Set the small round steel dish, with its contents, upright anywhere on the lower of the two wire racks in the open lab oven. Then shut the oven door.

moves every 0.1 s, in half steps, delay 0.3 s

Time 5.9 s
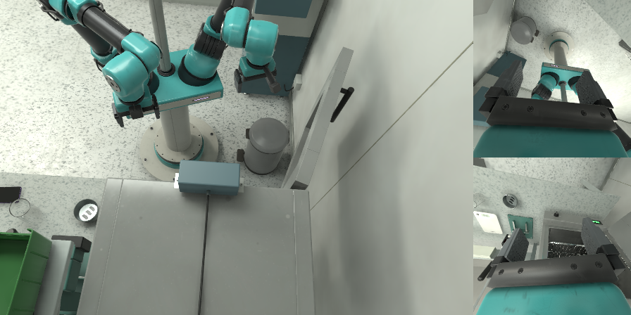C565 R447718385500600500595500532094 L533715418500600500405500469094

hold
R495508498500496504500
R487522496500492509500
R478536491501486515500
R470546489502482521500
R463554485504478525500
R462556483505476527500
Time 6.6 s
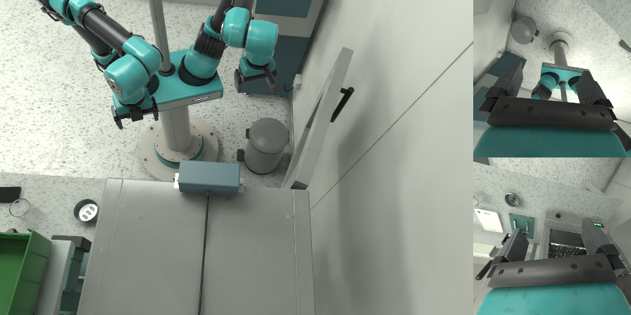C565 R445721384496600500593504535094 L533715418500600500405500469094

R464558482503476528500
R464560482503476528500
R464556482505476527500
R464556482505474527500
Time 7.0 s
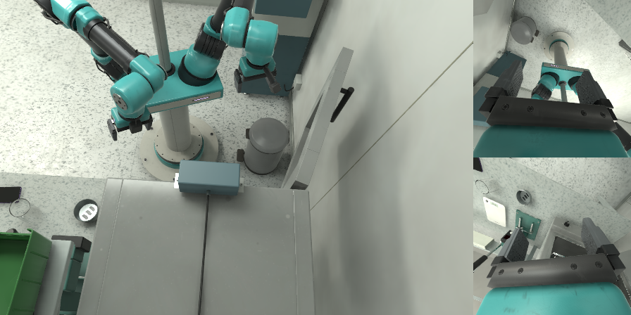C565 R437733380476597500583520551094 L533715418500600500405500469094

R464556482505476527500
R462556483505476527500
R461554484505474527500
R462554483505474527500
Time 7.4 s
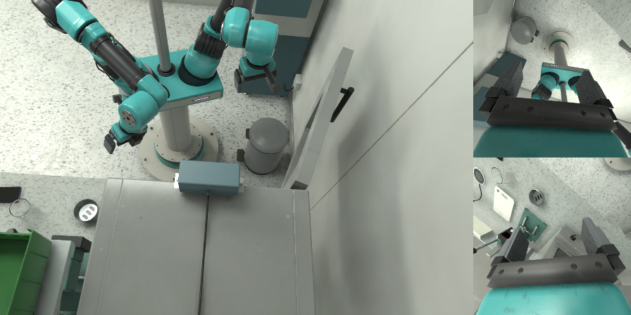C565 R429745376457590497567534567094 L533715418500600500405500469094

R466552481506476524500
R466552481506476526500
R465554480506474526500
R467552479508474525500
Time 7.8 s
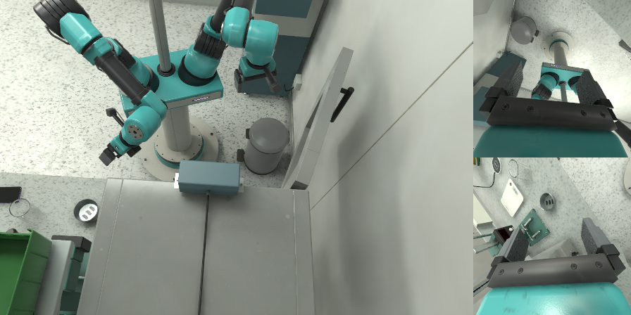C565 R421757372441580490545542579094 L533715418500600500405500469094

R465552480508474525500
R465552480506474526500
R466550481507474523500
R467550483507474523500
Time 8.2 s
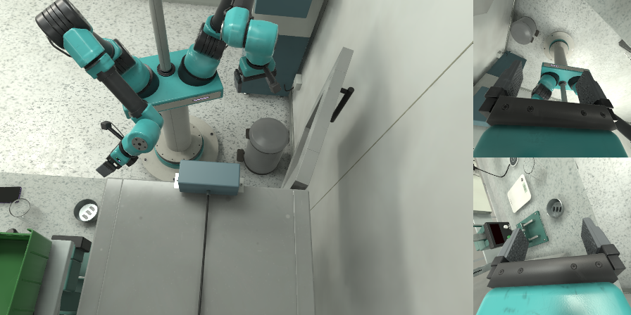C565 R414769368429568482520544588094 L533715418500600500405500469094

R467552483508474525500
R469552482508474525500
R469554482509474522500
R467554483509474522500
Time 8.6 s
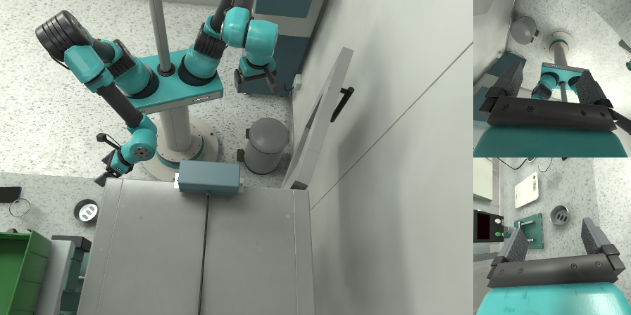C565 R406780364422556470494540591094 L533715418500600500405500469094

R469552482509472522500
R469550482509472522500
R469554480510472524500
R472552481509474522500
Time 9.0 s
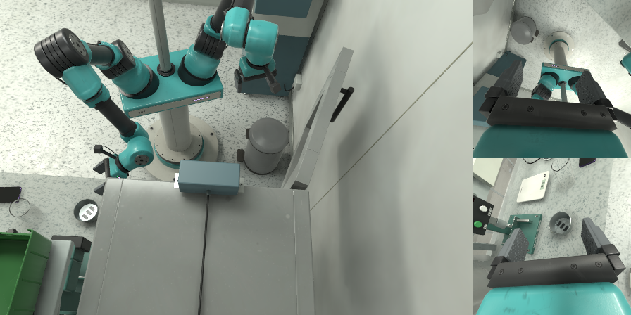C565 R399792360420544458470531590094 L533715418500600500405500469094

R472552481509472522500
R473552482507472523500
R475552481508474521500
R478546480507476519500
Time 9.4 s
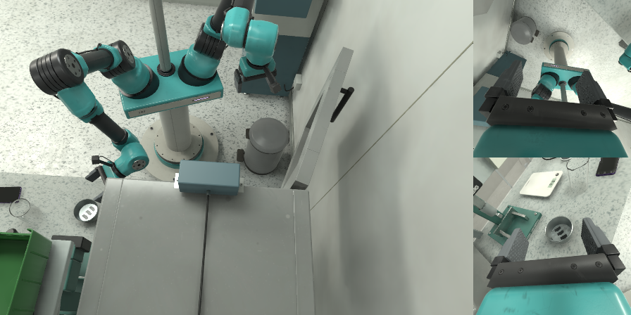C565 R393803355424534445447517583094 L533715418500600500405500469094

R483536484505482513500
R490524489502488508500
R495512494
R498508496501496502500
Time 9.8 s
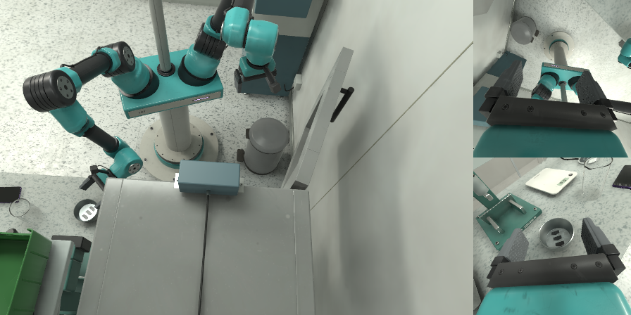C565 R388814351431526433431503572094 L533715418500600500405500469094

R499502498501498502500
hold
R500500500
hold
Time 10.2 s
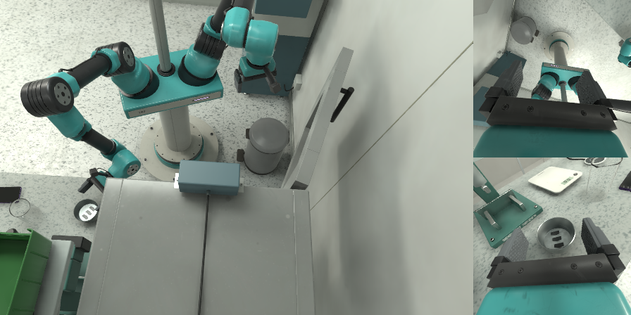C565 R387817350433524430427500569094 L533715418500600500405500469094

hold
R497512499
R496532497
R493544495
R491550491
R486540485
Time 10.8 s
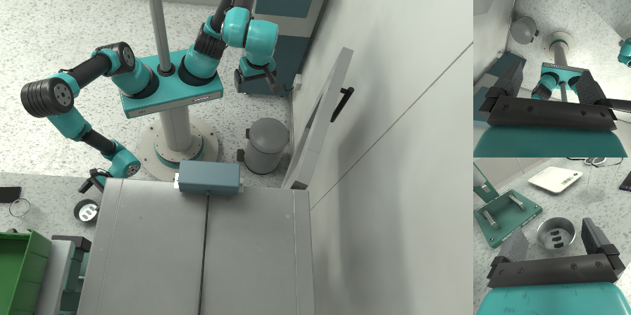C565 R387818350433524430428500569094 L533715418500600500405500469094

R476526479
R475510477
R478502480
R486500487
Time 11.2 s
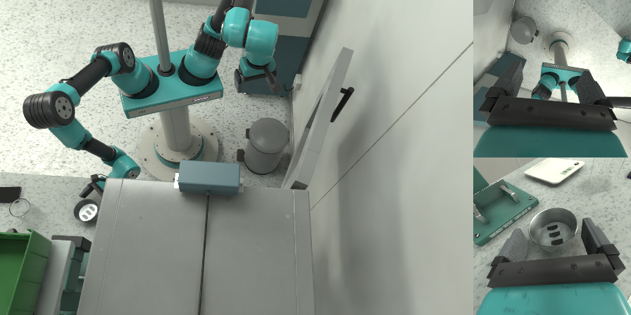C565 R384827348433524430428500569094 L533715418500600500405500469094

hold
R499500498
R500500500500500500485
hold
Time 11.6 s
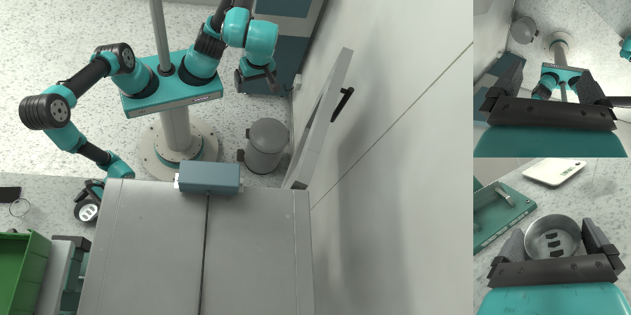C565 R380829343433524430428500569094 L533715418500600500405500469094

hold
hold
R500494500
R500478500
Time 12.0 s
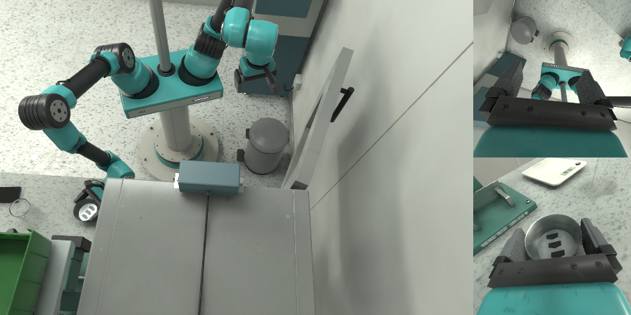C565 R380829343433524430428500569089 L533715418500600500405500469094

R502460499
R500446500
R498440501
R499450503
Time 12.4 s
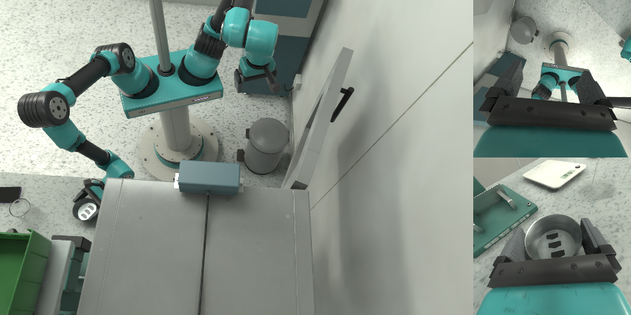C565 R380825343433524430428500569089 L533715418500600500405500469094

R499468503
R500484500
hold
hold
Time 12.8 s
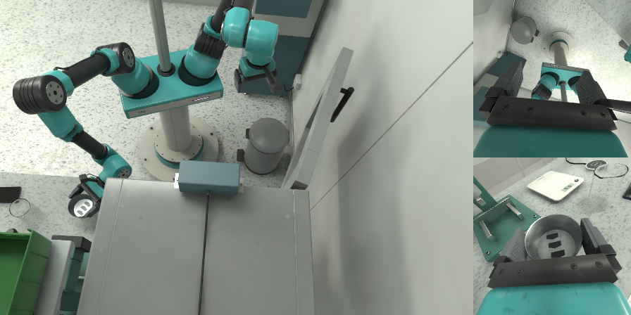C565 R380814343433524430428500569089 L533715418500600500405500469094

R503496501 L503498501500500500460
R516482501500496500500 L519488497497502499460
R534464501500492500500 L538476496497506499460
R557446502500490500500 L558464495496508497460
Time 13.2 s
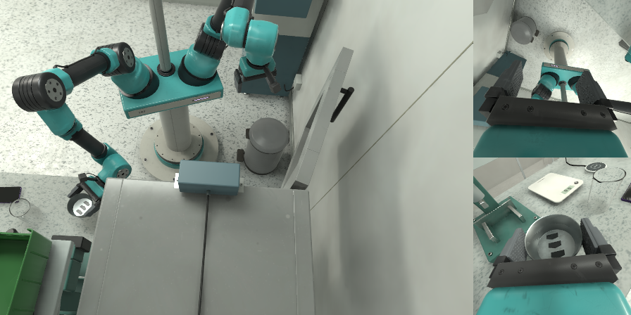C565 R380813343433524430428500569089 L533715418500600500405500469094

R576438504500488500500 L575456493494510496460
R592438505500484500500 L589448495491512496460
R599440506500484500500 L596444494490514494460
R599444510500484500500 L597444496490514494460
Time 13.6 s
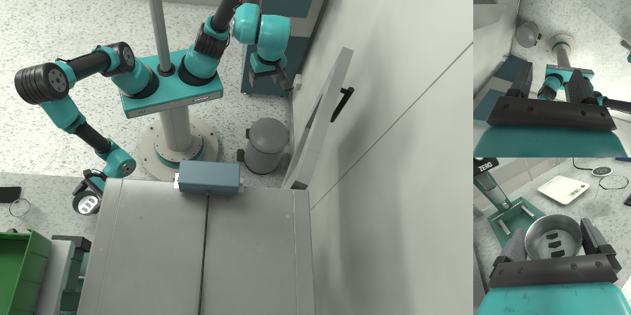C565 R389804344437524426424500564089 L543709417501600497404500473058

R598450513500484500500 L597448496490512494461
R598450513500484500500 L594450499492512493500
R600450512500484500500 L591456498492514493500
R604452514500482500500 L591460498490514494500
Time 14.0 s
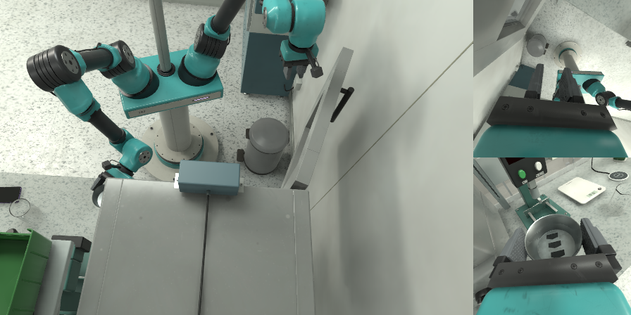C565 R411791346447524419416500554089 L564697416504599490401502483025

R607454515500482500500 L588466500490512494500
R602458515500484500500 L582478499492510493500
R602458515500484500500 L584490498492512493500
R601458514500484500500 L578500499493512495500
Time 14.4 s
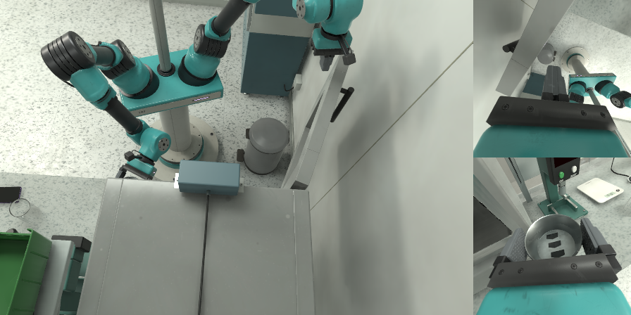C565 R433781349458524413410500543089 L584687417507598482400505493000

R603456513500484500500 L574506500495512496500
R606454514500482500500 L569522499497514499500
R601456514497482499500 L557534498498514501500
R606456514497482499500 L543544501503514505500
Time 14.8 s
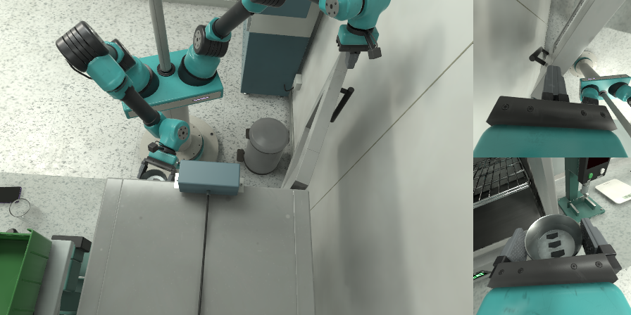C565 R456771353469525408405500532089 L601685417509597476400509501000

R607456511500482500500 L526550502506516508500
R606454509500482500500 L513552507507516510500
R602456502500482500500 L502550508510514511500
R592458478500482500500 L495542507510512511500
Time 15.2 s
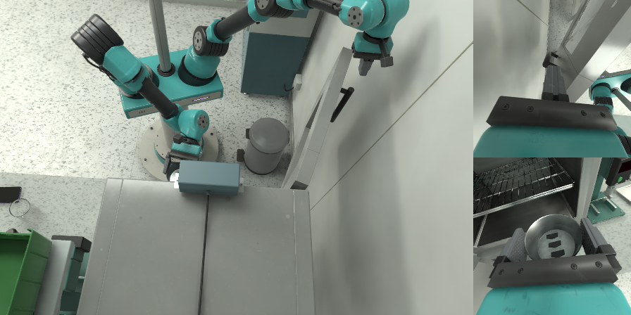C565 R479762356481524405402500520089 L613693417503597476401507513000

R576464450500482500500 L494532505507510510500
R543480422500488500500 L496518505
R512496400500494500500 L498506501
R496506394
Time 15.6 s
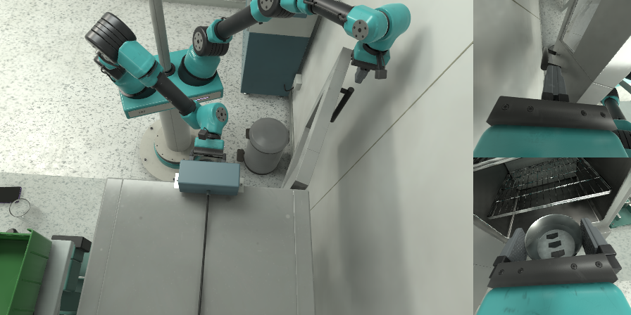C565 R500752354493524403400500507089 L613703419494598482403498523000

R493508398
R493508407
R493508416
R493506425
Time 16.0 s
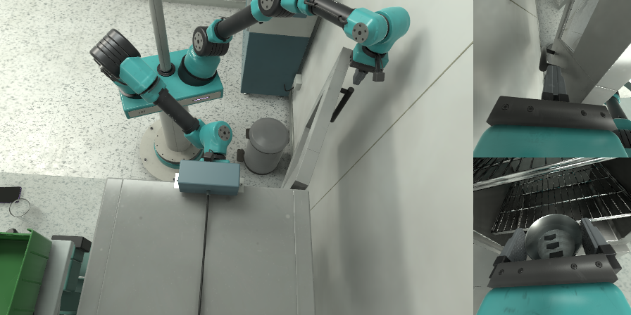C565 R504751333497525403400500503089 L613705419492598483403496524000

R492504432
R493504443
R493504452
R494504458
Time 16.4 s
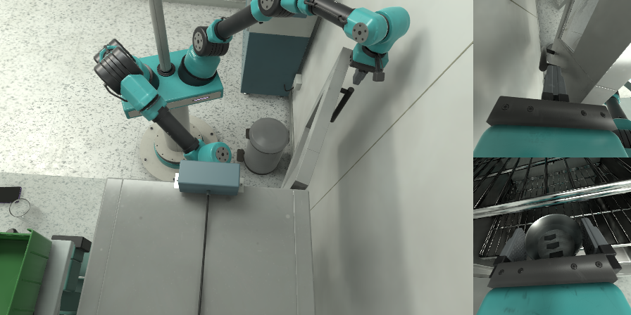C565 R503753316497525403400500503089 L613704419492598483403496524000

R495504469
R500508478
R499510485
R499510494
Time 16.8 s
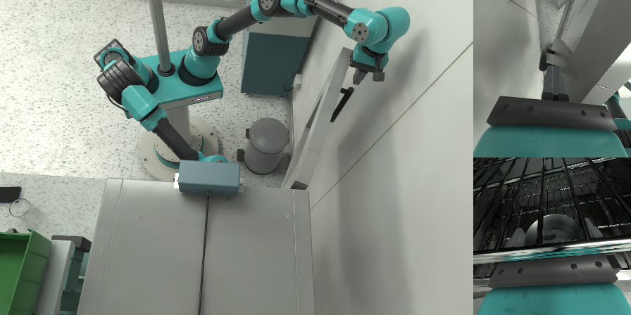C565 R502753306497525403400500503089 L613704419492598483403496524000

R499504498
hold
hold
R500502500500500500514
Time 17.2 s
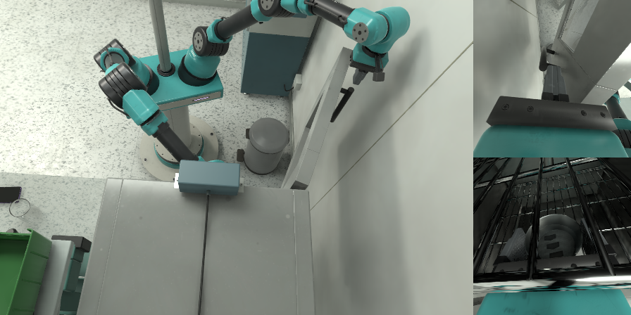C565 R503755303497524403400500503089 L613704419492598483403496524000

hold
hold
hold
R499498503
R499498521
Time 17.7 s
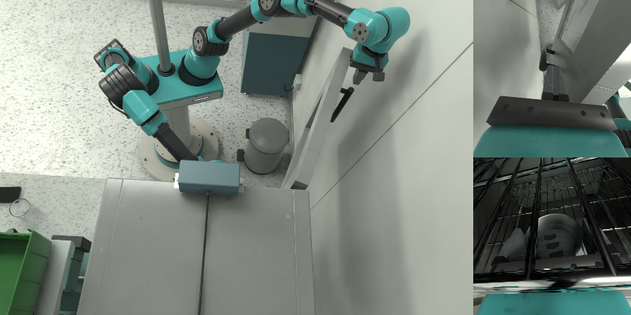C565 R503755303497524403400500503094 L613704419492598483403496524000

R500498540
R502498562
R502498580
R506498596
R506498600
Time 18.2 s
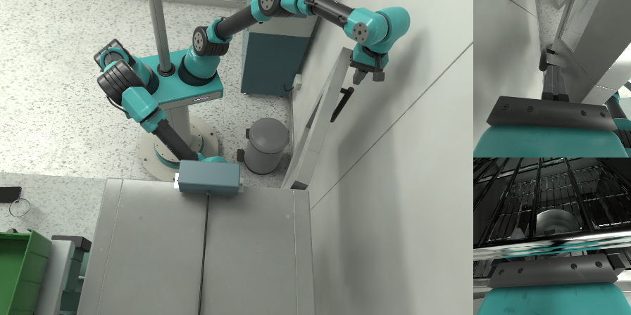C565 R502755308497524403400500503094 L613704419492598483403496524000

R508498604
R501500598
R477498591503500501500
R448496583504500503500
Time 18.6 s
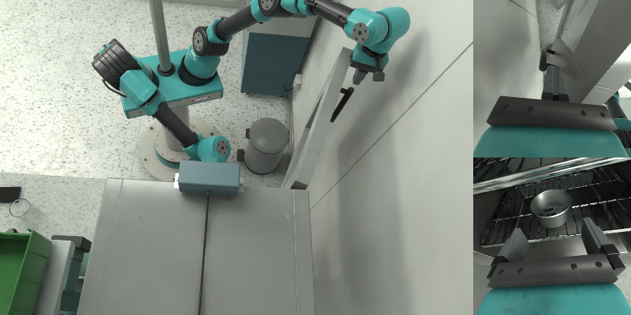C565 R503755327498524403400500502094 L613704419492598483403496524000

R422492562506500504500
R404492540506502504500
R396492526504504503500
R395494520504504503500
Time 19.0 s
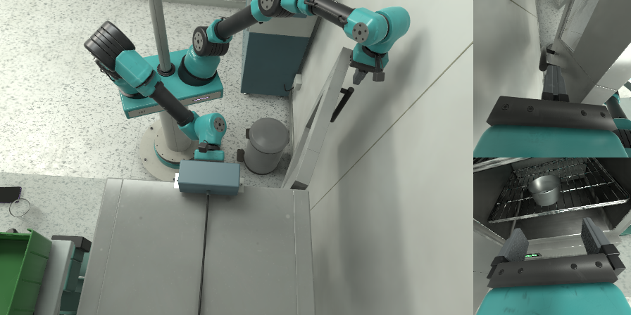C565 R498754347498525403400499502094 L613704419492598483403496524000

R394494512504506503500
R395496506503506501500
R394494504503506501500
R394494504504506503500
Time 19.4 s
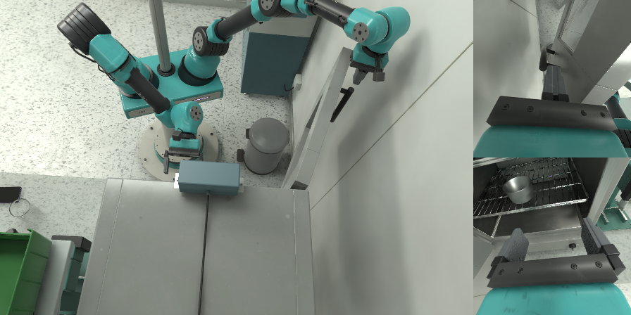C565 R476752354496528404400497503094 L613704419492598483403496524000

R394496504504506503500
R393498505504506503500
R394496507501508502500
R394494507501508502500
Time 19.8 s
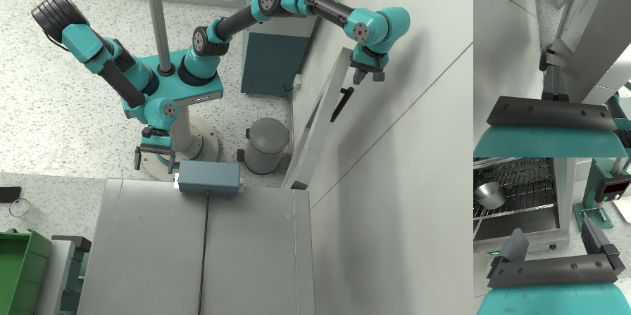C565 R453751356491530405400495508094 L613704419492598483403496524000

R403496507504506503500
R410496508504506503500
R429498507501506502500
R451498505
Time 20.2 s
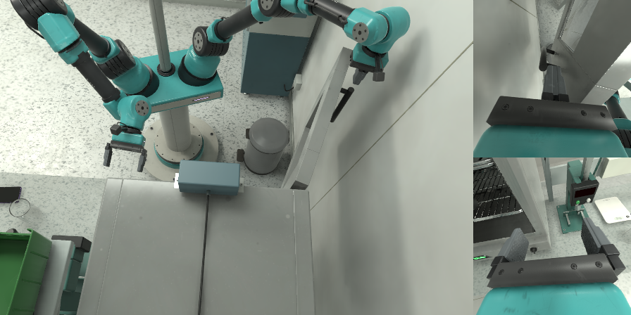C565 R429750357486531406401494512094 L613705419492598483403496524000

R477500503500502500500
R492500502
hold
hold
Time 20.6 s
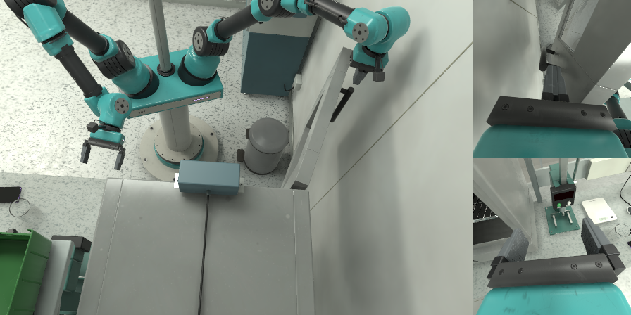C565 R414750358483532407402492516094 L613704419492598483403496524000

L482500509501500502500
L464500518
L455498523501502502500
L449502519502502504500
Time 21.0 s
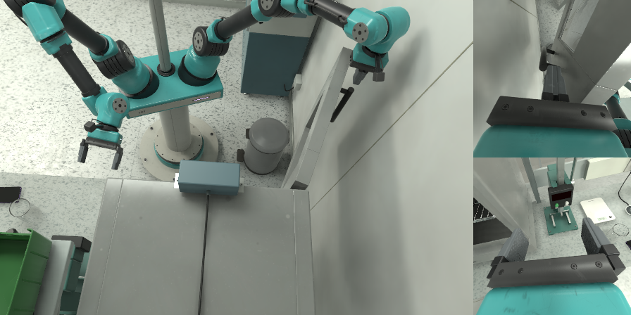C565 R413750358482532407402492516094 L612705419492598483403496524000

L436500524500502504500
L423498526500502504500
L409500528500502504500
L400502528500502504500
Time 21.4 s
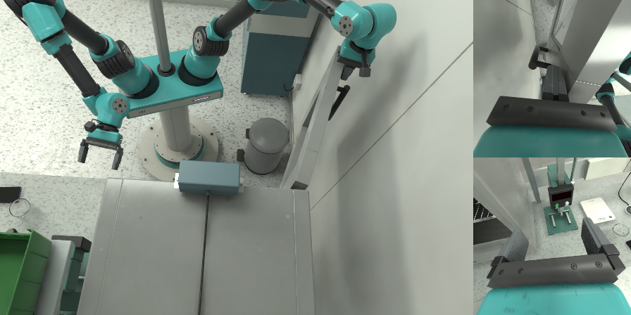C565 R413750358482532407402492516094 L602705423490598484403494525000

L391498529498502505500
L392498521
L390498513497502504500
L391498506496502505500
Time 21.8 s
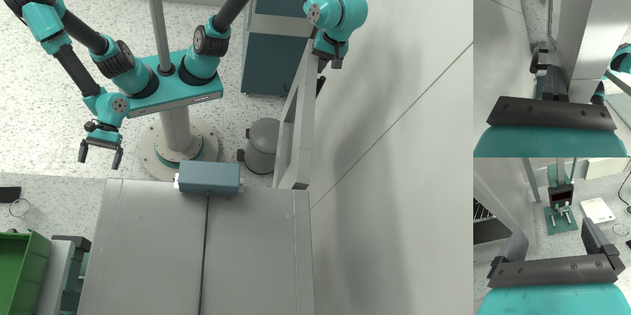C565 R413750358482532407402493516094 L581705429487598484404491526000

L391498497494502505500
L391498488494502505500
L390502482495502503500
L391502479495502503500
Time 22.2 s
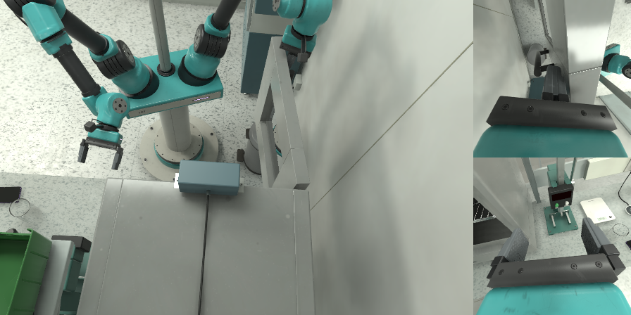C565 R413750358482532407402492516094 L557705432484597482404490527000

L391504475493502504500
L392504468493500504500
L393504458493500504500
L397504452493502504500
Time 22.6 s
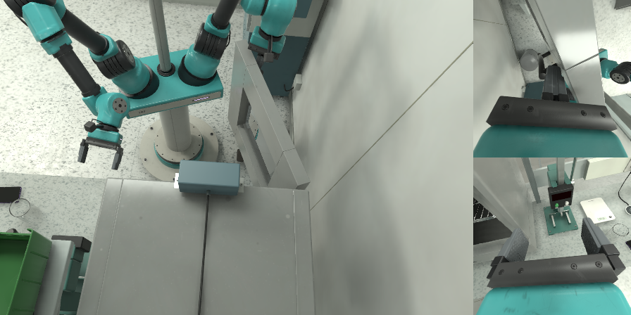C565 R413750358482532407402492516094 L533705428482596478405489529000

L401504447493502504500
L404502443490500503500
L407502435490500503500
L409502427490500503500
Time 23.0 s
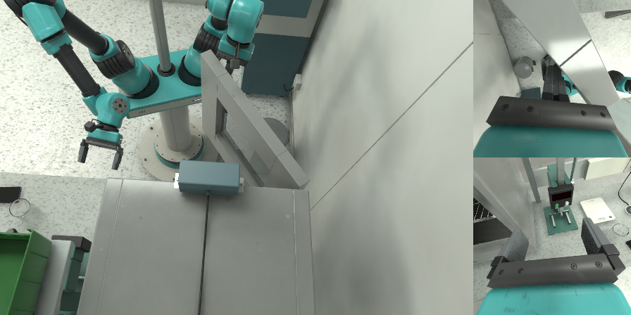C565 R413750358482532407402492516094 L510706418481594473405489530000

L414502420490498503500
L419502420490498503500
L426504416490500503500
L433504413490500503500
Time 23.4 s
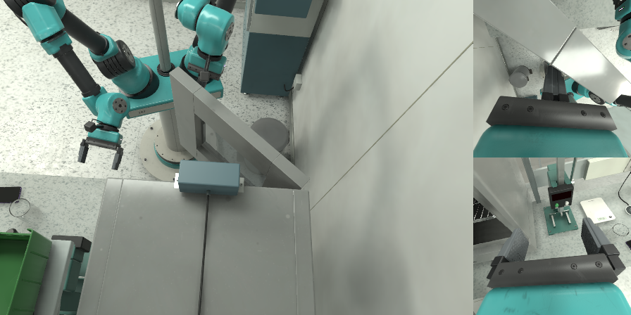C565 R413750358482532407402492516094 L490707404480592467405490530000

L441506411490498503500
L443504410489498501500
L450504415489498501500
L458500422492498502500
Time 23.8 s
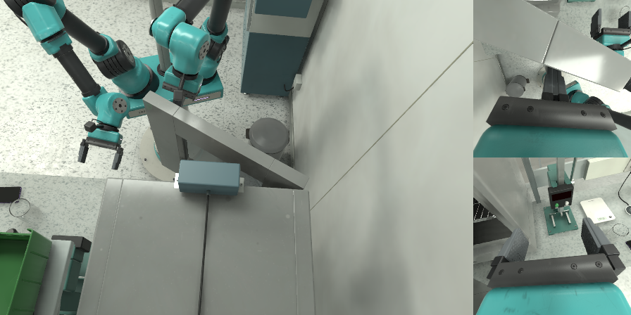C565 R413750358482532407402492516094 L474707385479589461405491530000

L470498428492498502500
L476500431492498502500
L480502438492498502500
L484502446492500502500
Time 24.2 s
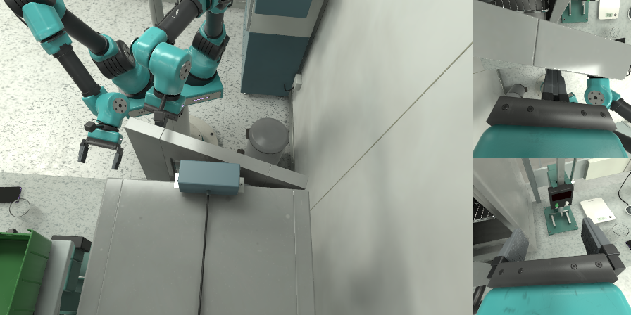C565 R413750358482532407402492516094 L464708367478587455405492529000

L486500451494500501500
L488502454494498501500
L491502460494498501500
L493502463496498500500
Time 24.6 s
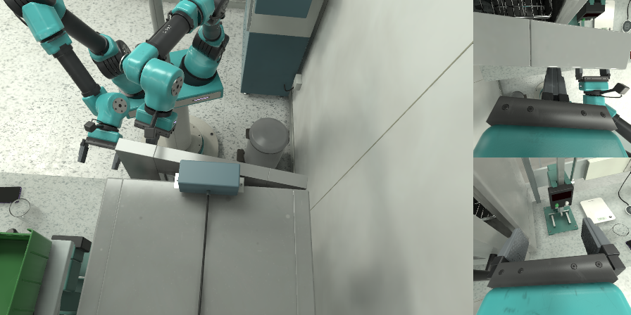C565 R413750358482532407402492516094 L460708354478584450405492529000

L495502469496500500500
L495502473496500500500
L497500477
L497500481498498501500
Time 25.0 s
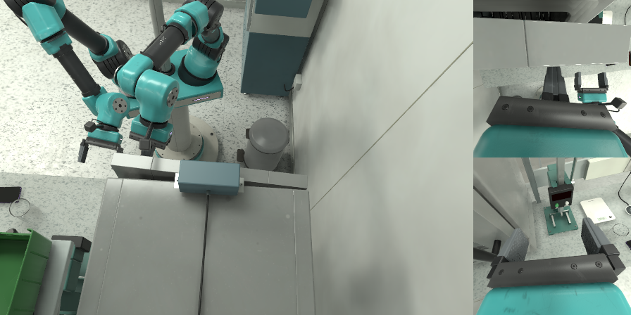C565 R413750358482532407402492516094 L458708346478582447404493528000

L498500483
L499498489497500499500
L503492510
L506480530500502500540
